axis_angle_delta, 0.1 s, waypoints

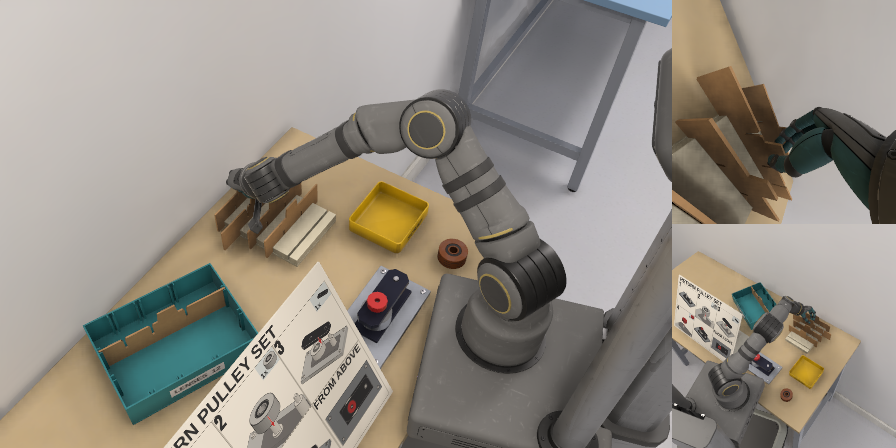R 568 -199 934, -14 -46 -87, 96 -29 0, 14, tips 13 26 104, 17 52 105, 3 52 105. Base. Camera 169 670 1981, 16 -62 -77, -96 -27 1

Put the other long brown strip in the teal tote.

position: 0.1 0.1 -0.1; rotation: 0.07 -0.54 0.84 0.1; gripper: 1.3; thumb: 0.0 0.0 0.0; index: 0.0 0.0 0.0; middle: 0.0 -0.1 0.0
base: 0.0 0.0 0.0
